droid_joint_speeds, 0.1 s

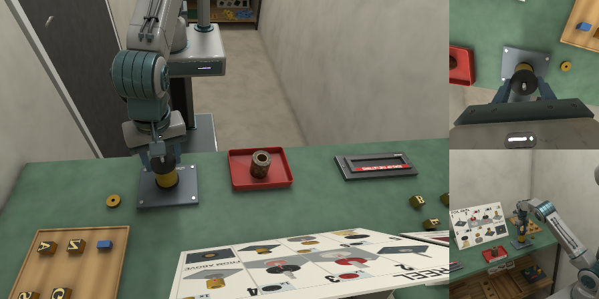R joints -15 51 -29 67 24 68 -29, 701 0 111, 0 0 -100, 26 -97 0, 55. Torso joints 515. Camera 1046 75 562, -63 12 -77, 13 99 4

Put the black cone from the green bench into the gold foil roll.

[0.00, -0.03, -0.01, -0.01, -0.01, 0.03, 0.01, 0.54, -0.001]
